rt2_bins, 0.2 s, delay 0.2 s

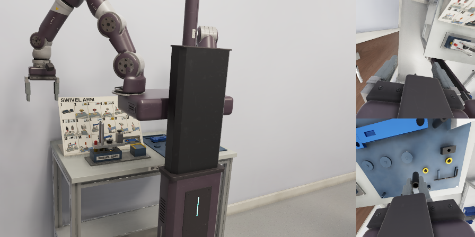R 328 -295 103, 0 0 -100, -1 -100 0, 19. L 269 474 312, 0 1 -100, 0 -100 -1, 94. Base. Camera -1060 650 551, 83 -52 -23, -51 -85 7

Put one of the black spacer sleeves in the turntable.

0 127 166 140 128 128 128 216 128 128 128 128 128 128 0 128 128 128
